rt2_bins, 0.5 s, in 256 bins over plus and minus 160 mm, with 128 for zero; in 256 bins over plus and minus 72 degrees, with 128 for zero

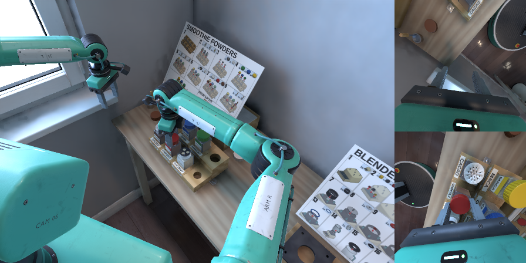R 592 68 912, 0 0 -100, 100 6 0, 47. L 615 330 991, 0 0 -100, -100 -1 0, 62. Base. Camera 64 -219 1624, 62 22 -75, 36 -93 2

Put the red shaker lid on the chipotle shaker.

0 128 127 128 128 128 124 153 128 128 128 128 128 128 112 128 128 128
